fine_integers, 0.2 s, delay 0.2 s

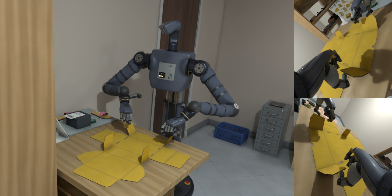R 439 -91 69, 11 9 -99, 74 66 14, 26, tips 15 19 106, 16 78 107, 6 43 75, -10 40 66, -22 39 60. L 452 194 69, 10 -9 -99, -68 72 -14, 27, tips 16 -19 106, 16 -78 108, 6 -43 74, -10 -40 66, -22 -39 59. Base. Camera 1723 668 661, -86 -43 -27, -46 88 7
43932,-9089,6874,12521,28074,1942,2605,1466,1943,10557,1595,7750,10746,625,4346,7468,-992,4005,6628,-2156,3880,5958,45246,19403,6905,-11374,28537,-1856,2705,1563,-1864,10587,1595,-7794,10788,625,-4344,7446,-994,-4019,6583,-2159,-3909,5948,0,0,0

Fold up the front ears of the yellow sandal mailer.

44526,-3433,6843,14669,26914,1868,2770,2259,1709,10623,1548,7750,10711,626,4347,7477,-1001,3976,6647,-2097,3870,5883,45365,13945,6751,-13607,27581,-1904,2839,2315,-1668,10637,1596,-7806,10793,626,-4345,7456,-998,-4031,6629,-2132,-3920,5989,1,0,-1
